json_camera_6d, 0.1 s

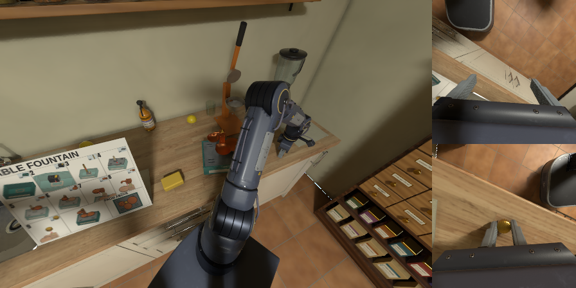R 347 50 789, 0 67 74, -60 59 -54, 27. L -574 399 213, 0 67 74, -59 60 -54, 110. Base. Head -54 48. Camera 639, 0 -67 -74
{"right": {"position": [0.347, 0.050, 0.789], "rotation": [0.801, 0.444, -0.402, -0.599, 0.595, -0.536], "gripper": 0.027}, "left": {"position": [-0.574, 0.399, 0.213], "rotation": [0.809, 0.436, -0.395, -0.588, 0.601, -0.541], "gripper": 0.110}, "base": [0.000, 0.000, 0.000], "head": [-0.942, 0.837]}

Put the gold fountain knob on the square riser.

{"right": {"position": [0.348, 0.048, 0.786], "rotation": [0.809, 0.436, -0.395, -0.588, 0.600, -0.542], "gripper": 0.000}, "left": {"position": [-0.575, 0.399, 0.214], "rotation": [0.809, 0.436, -0.394, -0.588, 0.601, -0.541], "gripper": 0.110}, "base": [0.000, 0.000, 0.001], "head": [-0.942, 0.837]}
